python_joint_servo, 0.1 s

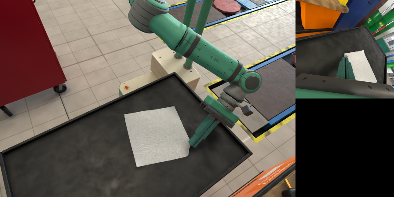R joints -66 94 -115 69 60 -95 83, 199 760 943, 74 19 -64, 59 -63 50, 2. Camera 509 898 1583, -33 -48 -81, -87 50 6
arm.servo_j([-1.145, 1.635, -1.999, 1.204, 1.046, -1.663, 1.452])
arm.gripper.move(0.002)

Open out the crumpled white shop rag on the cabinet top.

arm.servo_j([-1.139, 1.635, -1.999, 1.208, 1.043, -1.661, 1.450])
arm.gripper.move(0.003)
